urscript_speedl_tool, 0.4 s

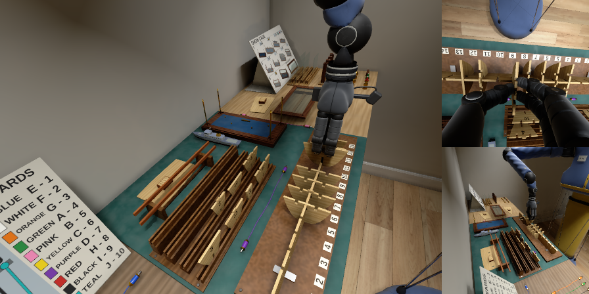R 229 372 458, -5 99 -10, -52 -11 -85, 0, tips 0 -12 176, 15 9 178, -15 9 178. Base. Camera 509, -7 59 80, 99 12 0

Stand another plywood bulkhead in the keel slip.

speedl(in_tool([-0.001, -0.004, 0.034, 0.00, 0.00, 0.00]), a=5)
rq_move(255)
set_thumb([0.000, 0.000, 0.000])
set_index([0.000, 0.000, 0.000])
set_middle([0.000, 0.000, 0.000])
set_base([0.000, 0.000, 0.000])
